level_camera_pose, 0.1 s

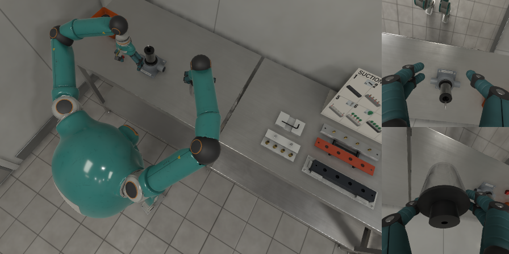R 72 880 587, 5 94 35, -99 0 14, 78, tips 0 -51 145, 12 45 147, -12 44 147. L -257 939 720, 0 100 0, -91 0 40, 81, tips 0 50 145, 12 -49 147, -12 -49 146. Base. Camera 2088, 4 92 38, 100 -4 0
R518720397505594535401500514078t500500500i500500500m500500500 L436735430500600500409500540081t500500500i500500500m500500500 B500500500

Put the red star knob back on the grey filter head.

R518720397505594535401500514064t500541493i500466492m500466492 L436735430500600500409500540082i500499500m500499500 B503533492
